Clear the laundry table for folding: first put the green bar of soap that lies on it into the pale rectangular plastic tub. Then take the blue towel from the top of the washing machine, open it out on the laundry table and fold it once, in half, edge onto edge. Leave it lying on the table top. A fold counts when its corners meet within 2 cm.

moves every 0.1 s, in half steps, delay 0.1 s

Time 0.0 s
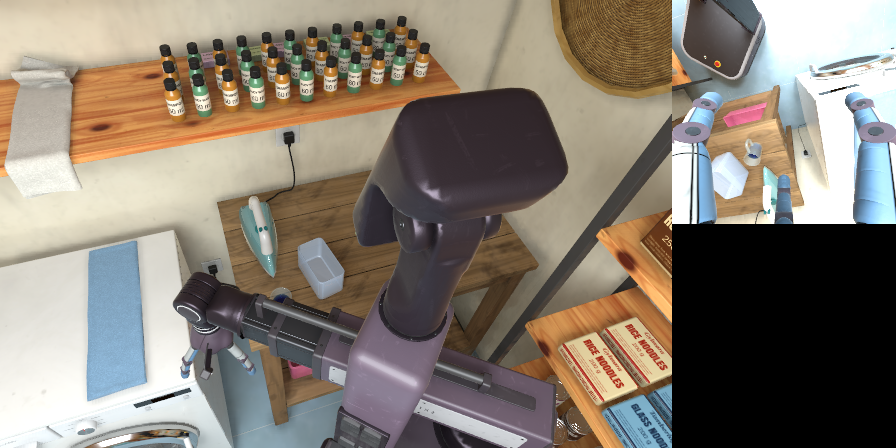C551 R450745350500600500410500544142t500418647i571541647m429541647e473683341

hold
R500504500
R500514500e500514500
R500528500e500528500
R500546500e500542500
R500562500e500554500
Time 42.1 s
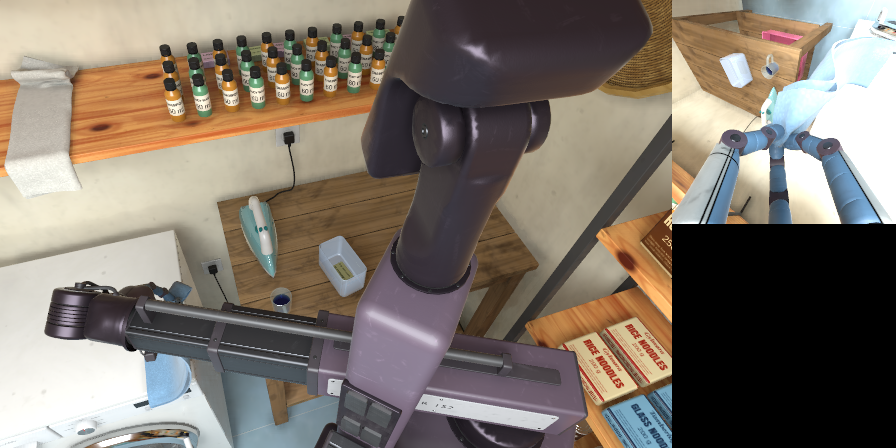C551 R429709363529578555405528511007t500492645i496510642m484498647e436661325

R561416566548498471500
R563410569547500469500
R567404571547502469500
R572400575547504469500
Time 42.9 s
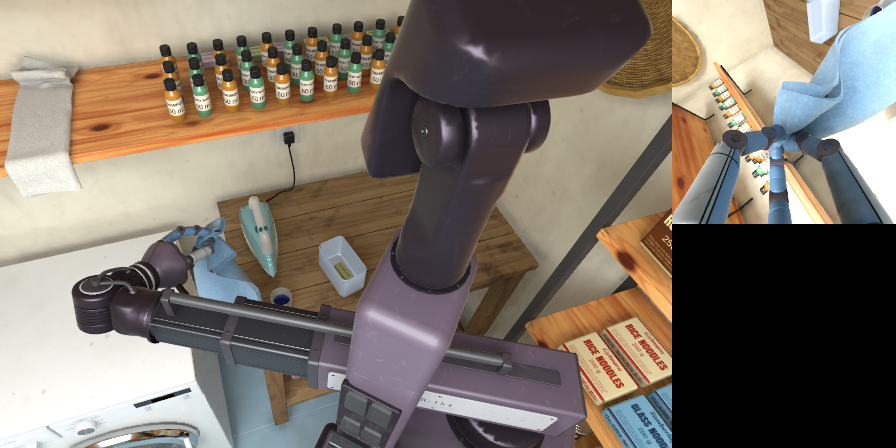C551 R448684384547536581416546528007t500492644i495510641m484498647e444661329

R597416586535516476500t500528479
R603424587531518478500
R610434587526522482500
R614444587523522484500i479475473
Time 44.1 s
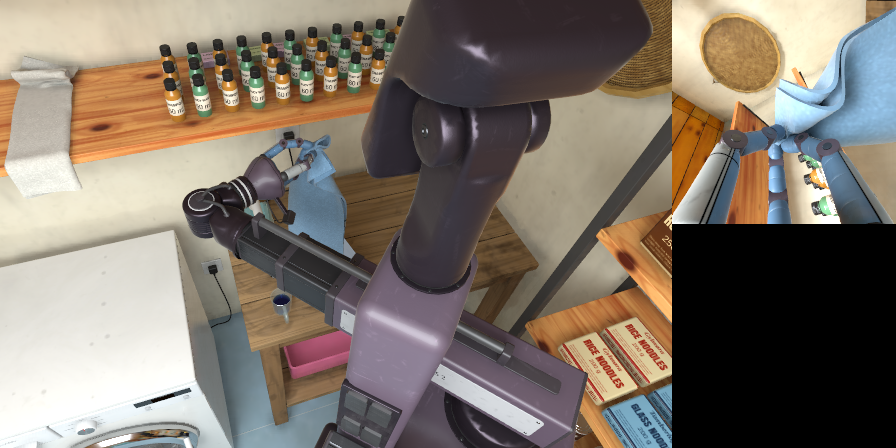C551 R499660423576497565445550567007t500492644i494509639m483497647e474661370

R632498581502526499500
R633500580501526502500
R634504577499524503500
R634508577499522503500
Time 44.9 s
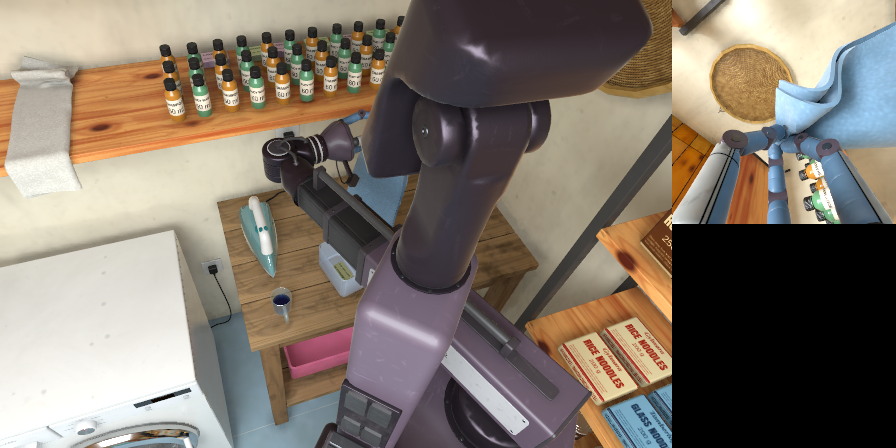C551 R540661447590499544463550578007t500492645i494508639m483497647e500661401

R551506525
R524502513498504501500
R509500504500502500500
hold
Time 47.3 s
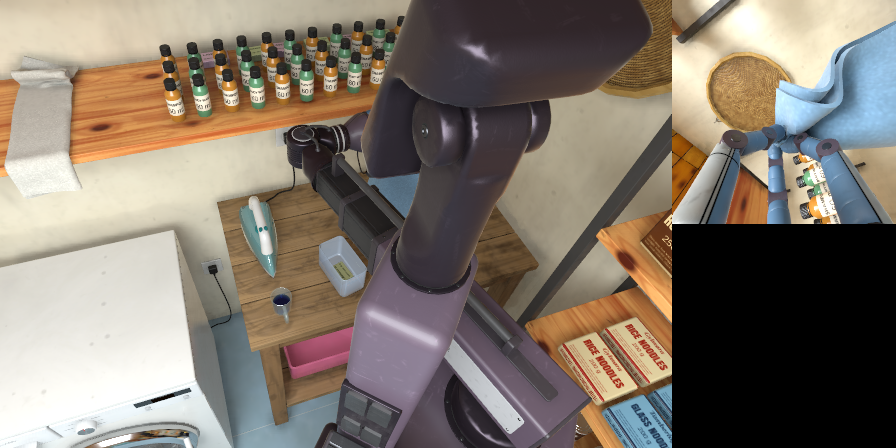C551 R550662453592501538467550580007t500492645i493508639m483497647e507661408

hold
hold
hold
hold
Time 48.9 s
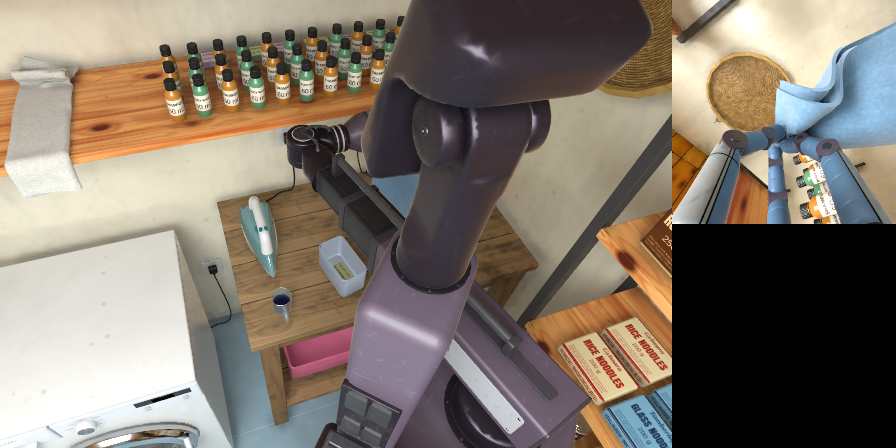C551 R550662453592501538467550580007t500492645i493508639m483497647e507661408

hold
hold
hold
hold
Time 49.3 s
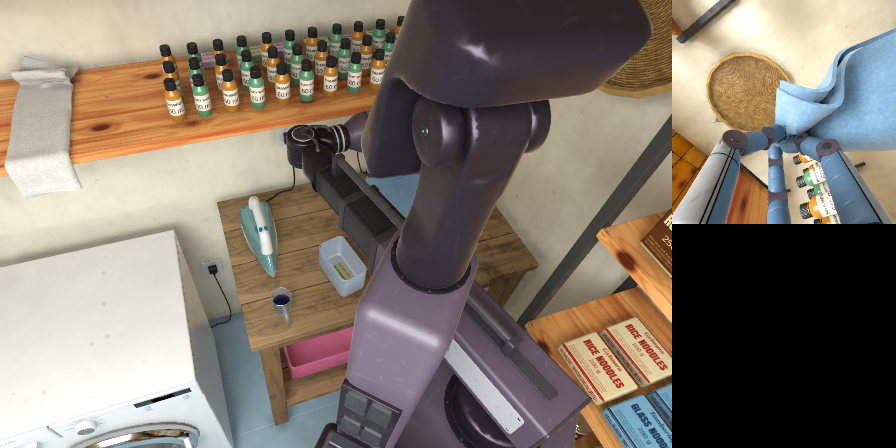C551 R550662453592501538467550580007t500492645i493508639m483497647e507661408

hold
hold
hold
hold
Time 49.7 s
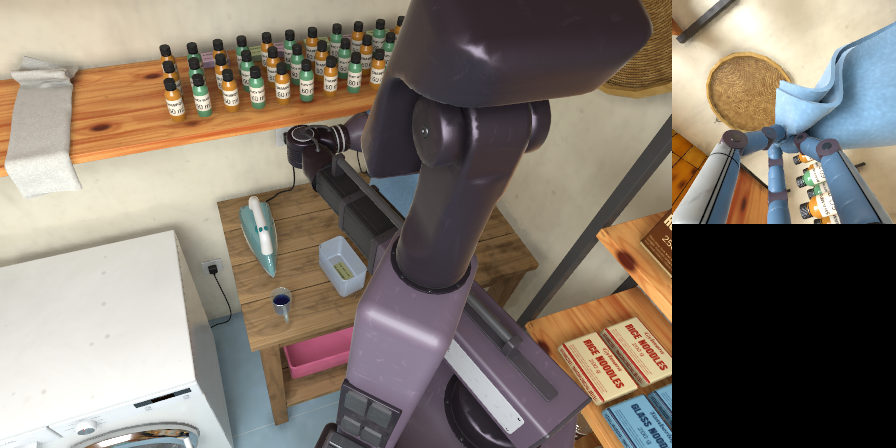C551 R550662453592501538467550580007t500492645i493508639m483497647e507661408

hold
hold
hold
hold
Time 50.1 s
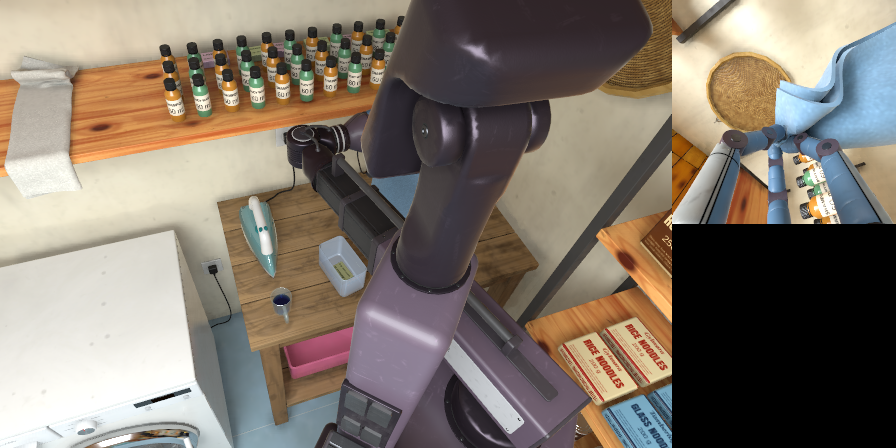C551 R550662453592501538467550580007t500492645i493508639m483497647e507661408

hold
hold
hold
hold
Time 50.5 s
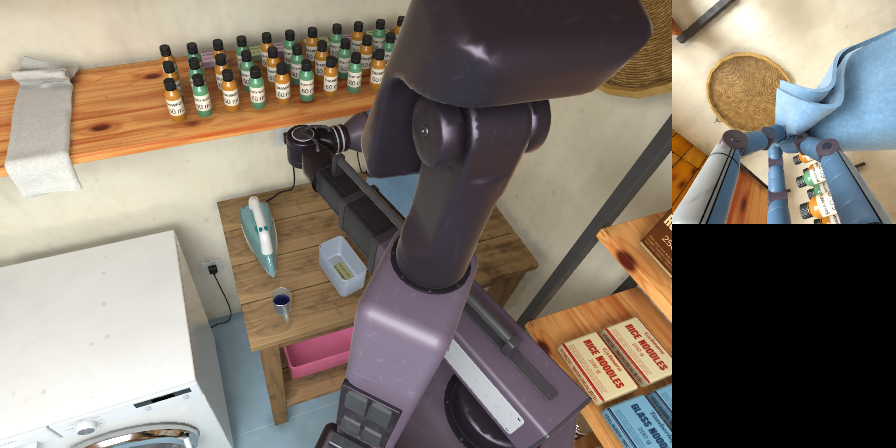C551 R550662453592501538467550580007t500492645i493508639m483497647e507661408

hold
hold
hold
hold
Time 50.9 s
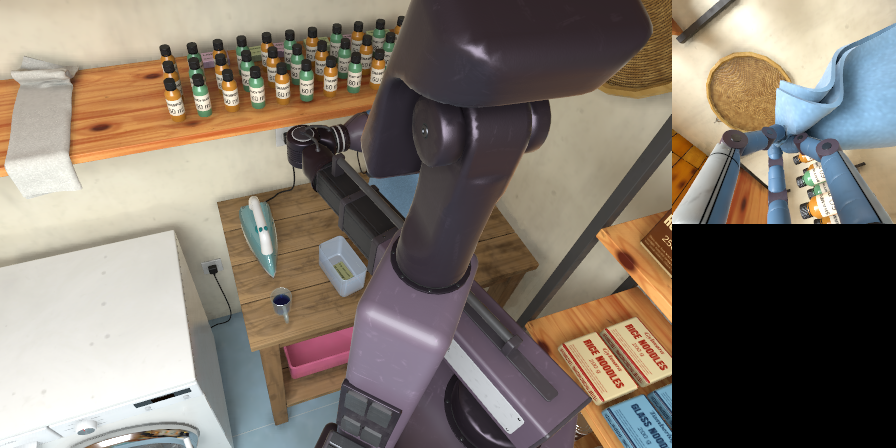C551 R550662453592501538467550580007t500492645i493508639m483497647e507661408

hold
hold
hold
hold
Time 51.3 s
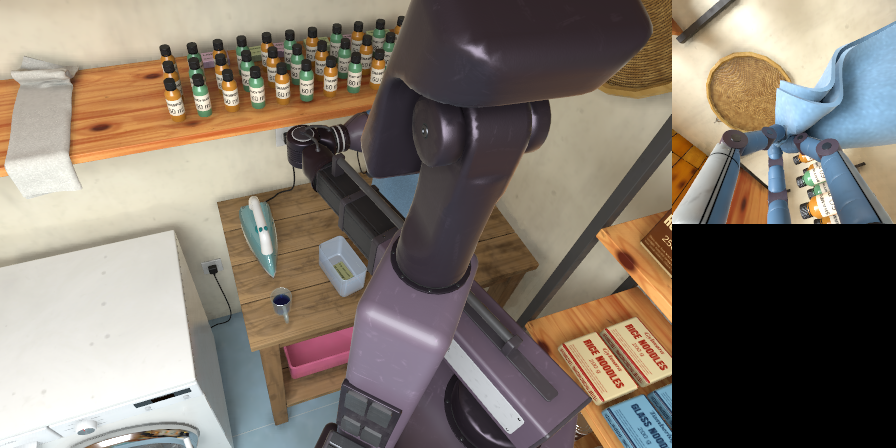C551 R550662453592501538467550580007t500492645i493508639m483497647e507661408

hold
hold
hold
hold
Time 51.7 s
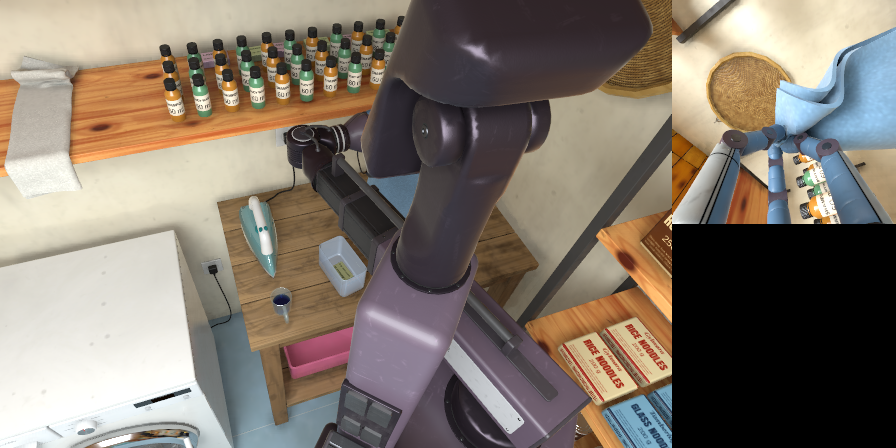C551 R550662453592501538467550580007t500492645i493508639m483497647e507661408

hold
hold
hold
hold
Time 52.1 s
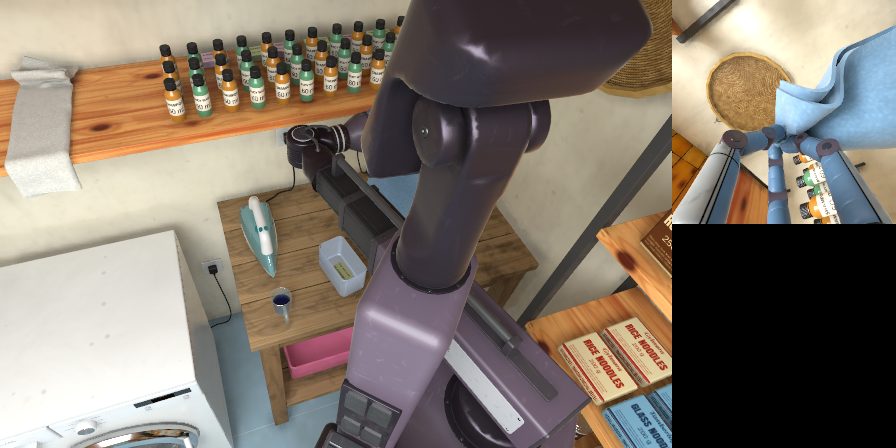C551 R550662453592501538467550580007t500492645i493508639m483497647e507661408

hold
hold
hold
hold
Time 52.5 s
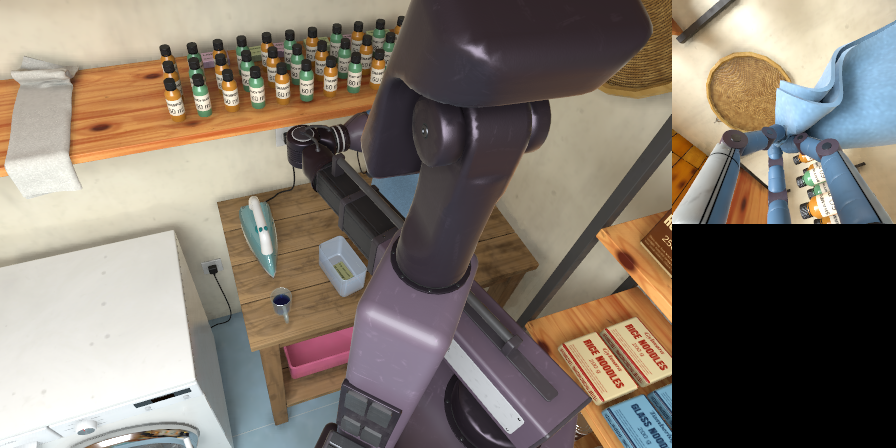C551 R550662453592501538467550580007t500492645i494508639m483497647e507661408

hold
hold
hold
hold
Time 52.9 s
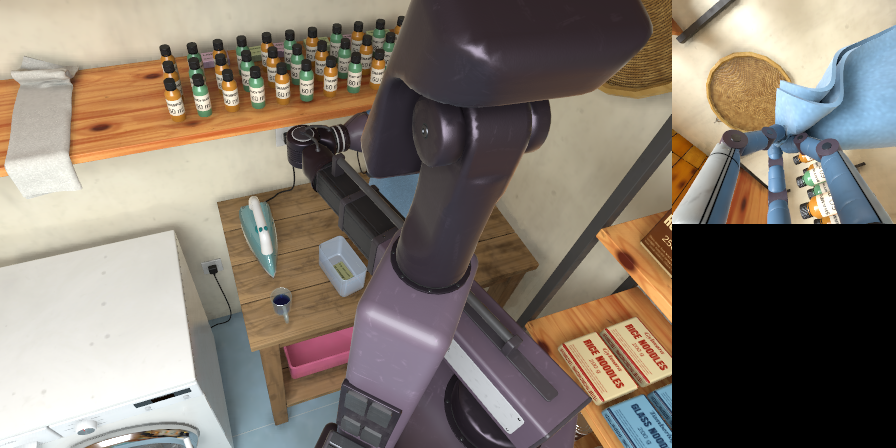C551 R550662453592501538467550580007t500492645i493508639m483497647e507661408

hold
hold
hold
hold
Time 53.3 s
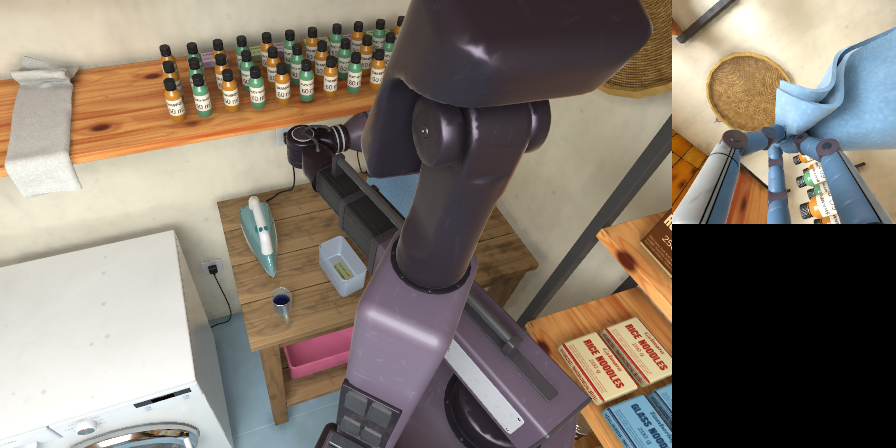C551 R550662453592501538467550580007t500492645i494508639m483497647e507661408

hold
hold
hold
hold
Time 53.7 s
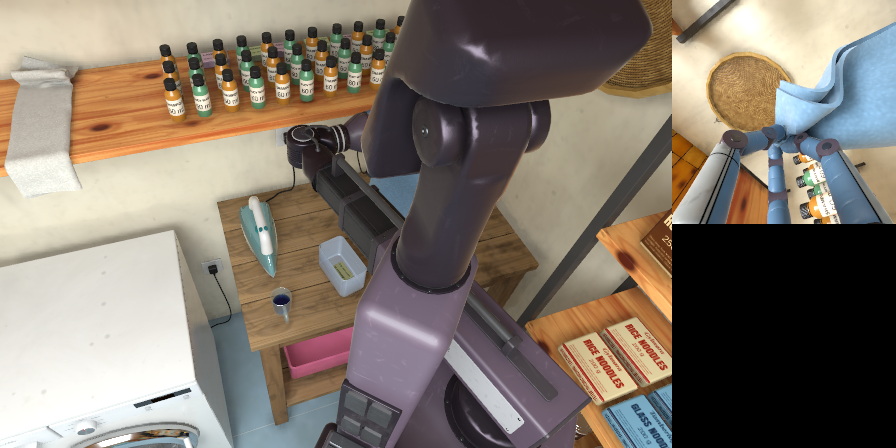C551 R550662453592501538467550580007t500492645i494508639m483497647e507661408

hold
R500502500
R500510500e500510500
R500526500e500526500
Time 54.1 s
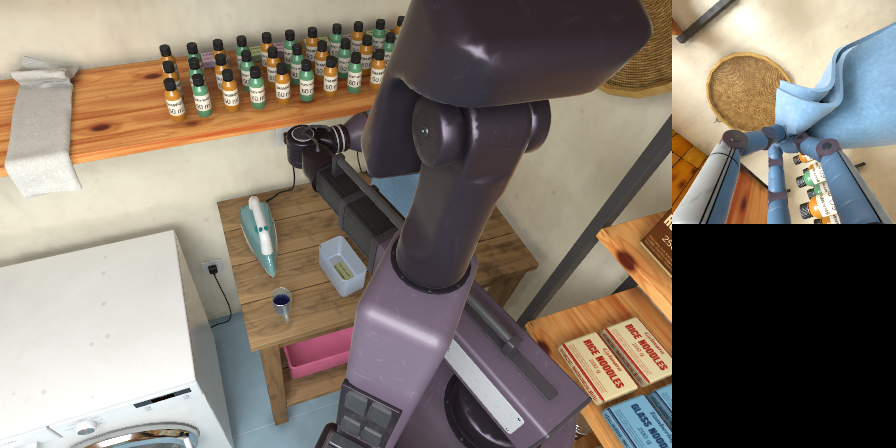C551 R550662453592501538467550580007t500492645i494508639m483497647e507661408

R502544499e500544500
R500560500e500556500
R500574500e500562500
R500576500e500564500
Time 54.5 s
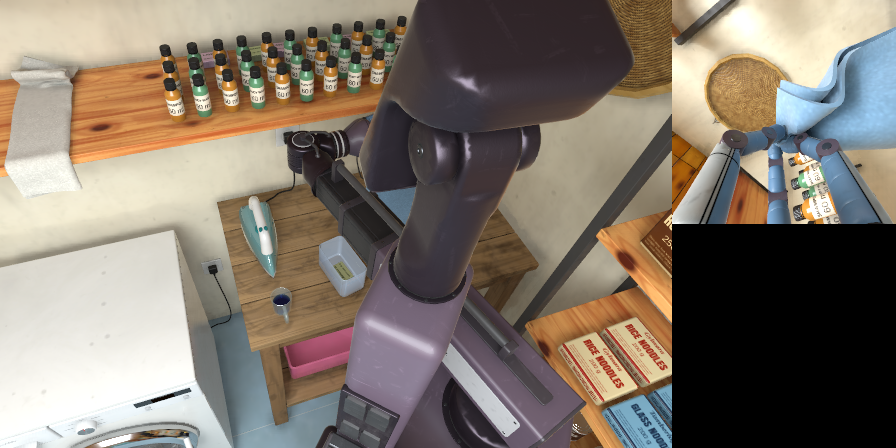C551 R550667453592501538467550580007t500492645i494508639m483497647e507666408

R500576500e500564500
R502574499e500564500
R502572499e500564500
R502570499e500564500
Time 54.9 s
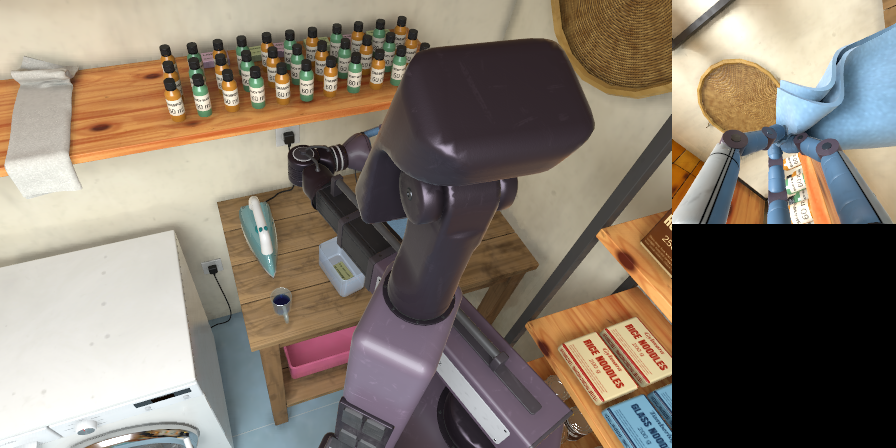C551 R550678453592502538466550579007t500492645i494508639m483497647e507676408

R500568500e500564500
R500570500e500564500
R500564500e500564500
R500554500e500562500
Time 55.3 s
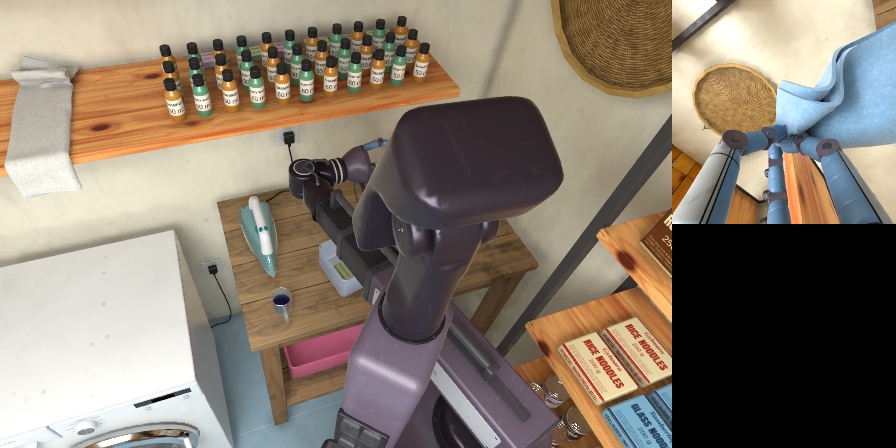C551 R550689453592502538466550579007t500492645i494508639m483497647e507689408

R500538500e500544500
hold
hold
hold
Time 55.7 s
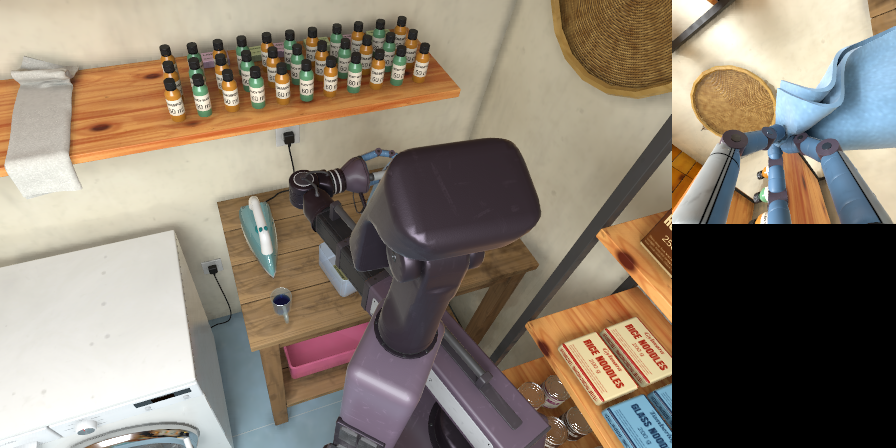C551 R550695453592500538467550580007t500492645i494508639m483497647e507694408

hold
hold
hold
hold
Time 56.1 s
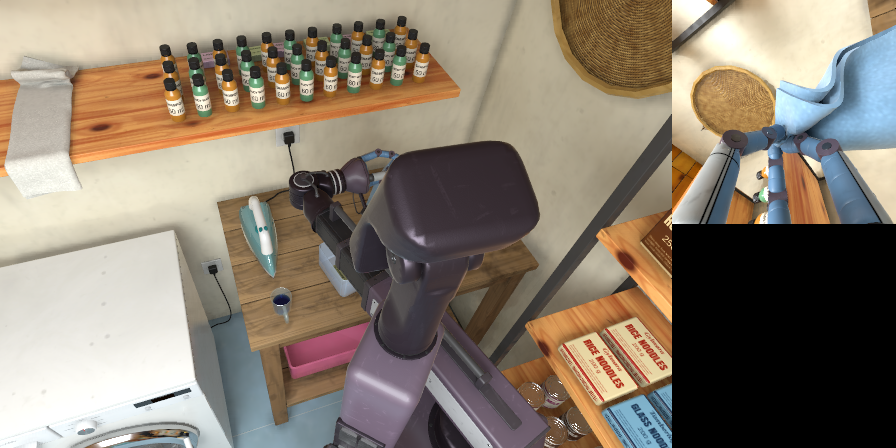C551 R550695453592500538467550580007t500492645i494508639m483497647e507695408

hold
R515506505500500504500
R531514512498500508500
R556528519495502515500
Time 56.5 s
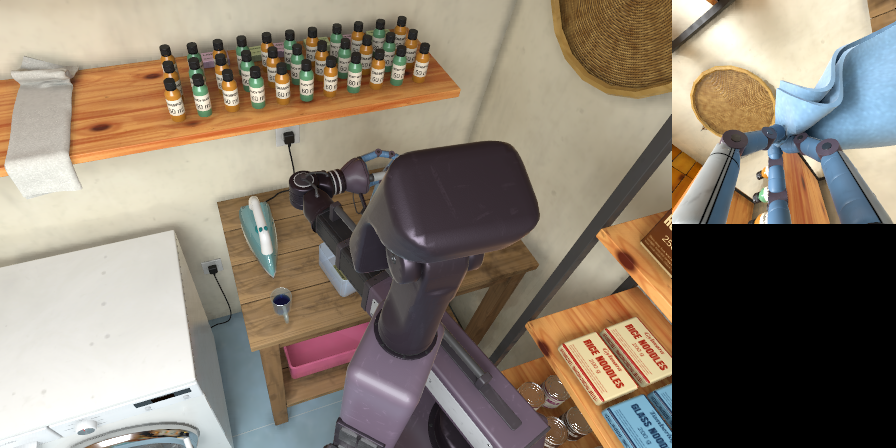C551 R551695453592501538466550580007t500492645i494508639m483497647e509695409

R575538527493502519500
R588546533492504521500
R594550534493502523500
R596552535491504524500
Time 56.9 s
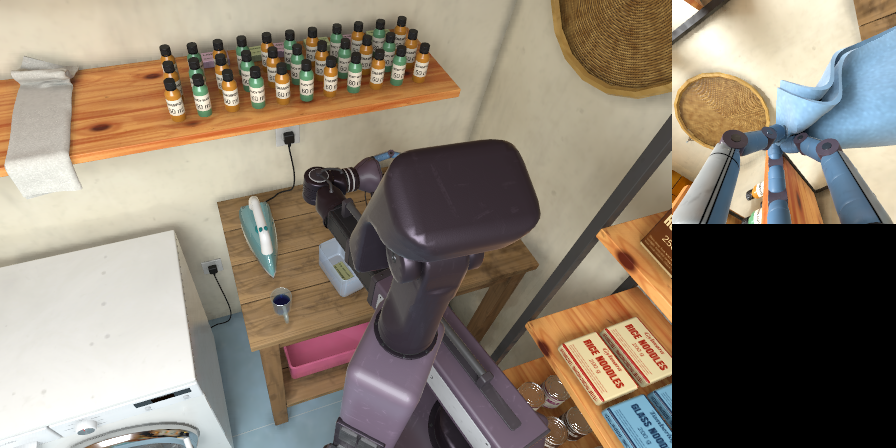C551 R562701457592511537463550578007t500492645i494508639m483497647e518694413

R596554535491504524500
R597552536491504524500
R597552536491504524500
R599552535491504524500
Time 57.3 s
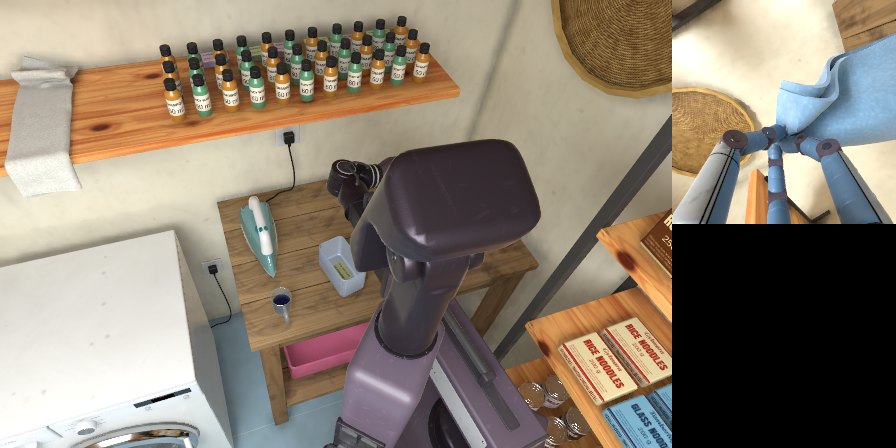C551 R574708462591522535459549577007t500492644i494508639m483497647e528694417

R599552535492504526500
R599552535492504526500
R596550535493504523500
R584542530494502520500
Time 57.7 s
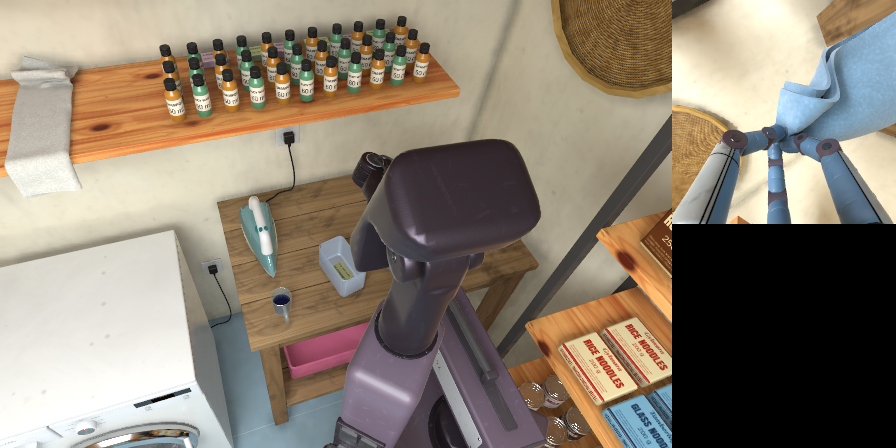C551 R589716467588535532454547576007t500493644i494508639m483496647e542694424

R567534525494502518500
R543522516
hold
hold
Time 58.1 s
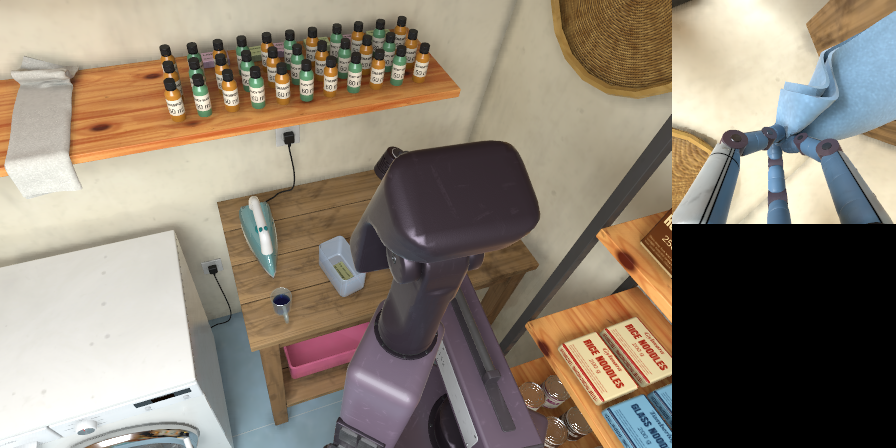C551 R600722472585544529451545575007t500493644i494508639m483496647e553694429

hold
hold
hold
hold
hold
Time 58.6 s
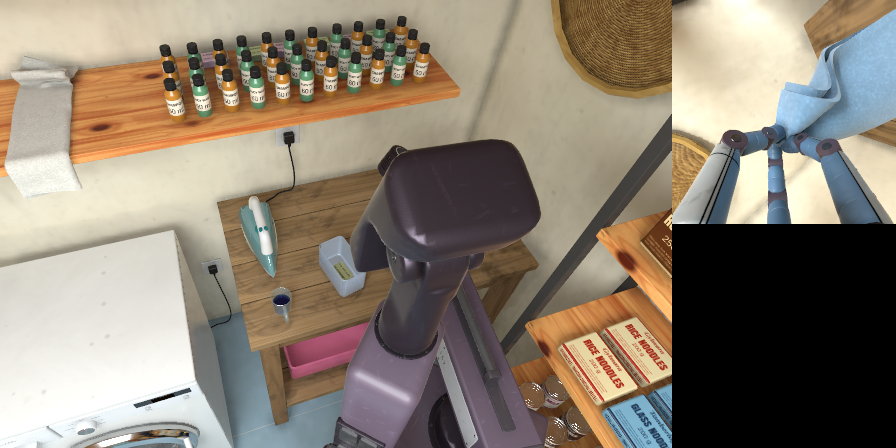C551 R601722472584546529450544575007t500493644i494508639m483496647e554694429

hold
hold
hold
hold
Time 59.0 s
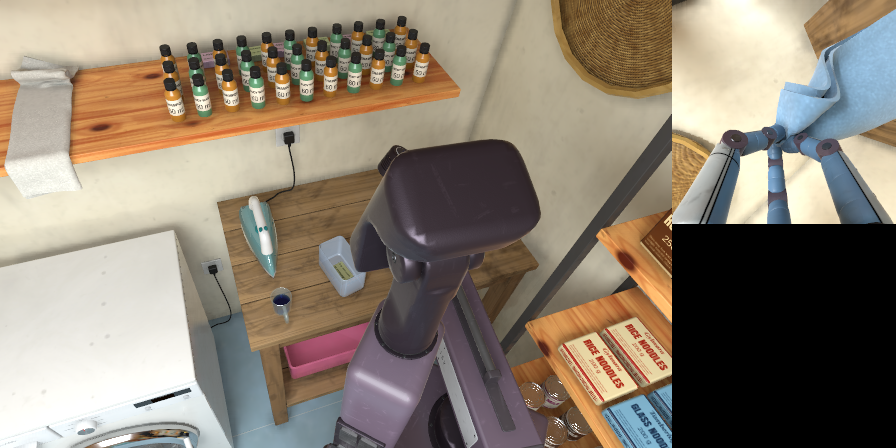C551 R601722472584546529450544575007t500493644i494508639m483496647e554694429

hold
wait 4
R502504499
R502512499e500512500
R502524499e500524500
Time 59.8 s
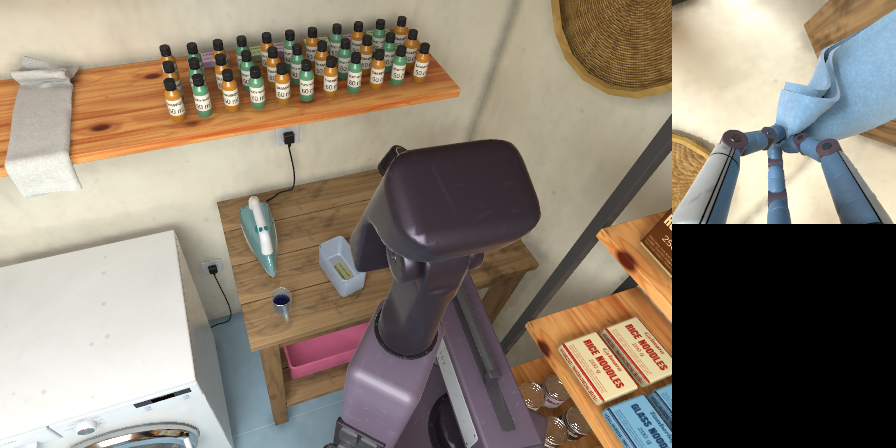C551 R601722472584546529450544575007t500493644i494508639m483496647e554694429

R500538500e498538501
R500552500e499550503
R500566500e501558502
R500576500e502564503
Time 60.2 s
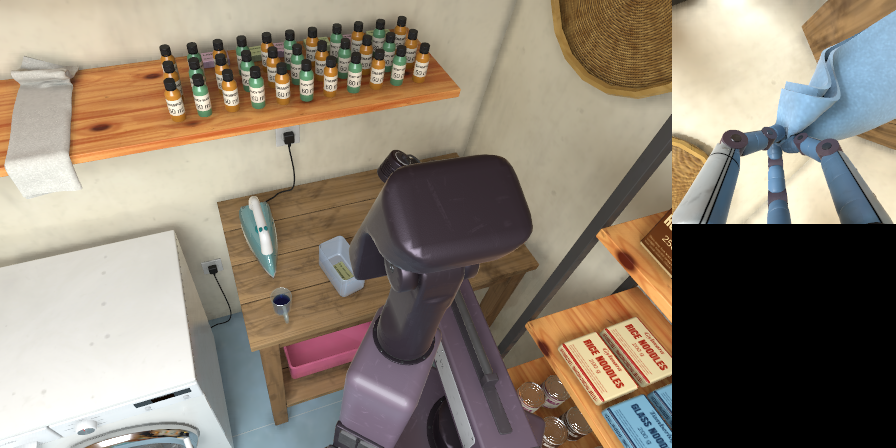C551 R602728472584546529450544575007t500493644i494508639m483496647e554701429

R500576500e502564503
R500576500e502564503
R500572500e501564502
R500570500e501564502
